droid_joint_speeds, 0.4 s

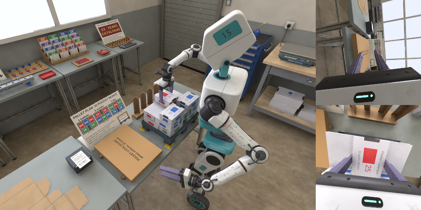R joints 104 17 -102 93 -77 82 87, 444 -31 258, 0 0 -100, -21 -98 0, 111. L joints -65 3 46 110 -29 44 -28, 200 490 155, 98 6 -18, 18 1 98, 46. Torso joints 383. Base. Camera -49 999 1122, 37 -67 -64, -88 -48 0

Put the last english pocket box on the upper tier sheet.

[-0.05, 0.00, -0.04, 0.01, -0.05, -0.06, 0.01, 0.21, 0.00, 0.00, 0.00, 0.00, 0.00, 0.00, 0.00, 0.64, 0.000, 0.000, 0.000, 0.000]
